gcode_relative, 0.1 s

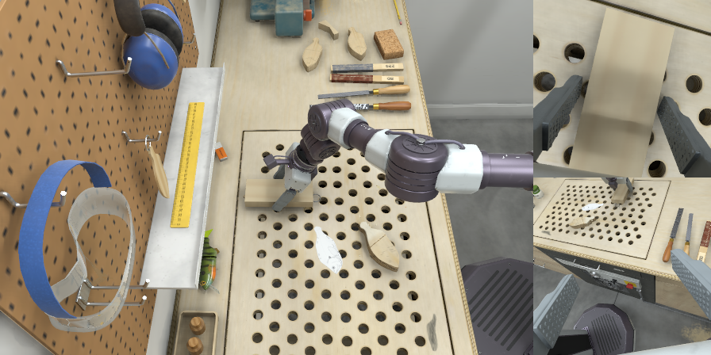R 425 -82 373, 21 76 -61, 96 -27 -2, 104. L 628 527 25, 32 31 -89, 70 -71 0, 84. Camera 61 1012 1086, 47 -37 -80, -68 -73 -5

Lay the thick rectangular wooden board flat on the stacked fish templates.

T2 G91 G1 X0.0 Y-0.1 Z1.9 A0.0 B0.0 C0.0 S84.4
